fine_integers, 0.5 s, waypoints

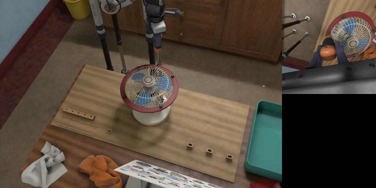R 542 286 377, 0 0 -100, 90 43 0, 31. Base. Camera 1413 462 1297, -54 -17 -83, -19 98 -8
54170,28597,37681,16800,26483,-4,3090,0,0,0

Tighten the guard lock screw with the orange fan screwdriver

54094,28469,37700,12174,28889,15,0,-7,2,1
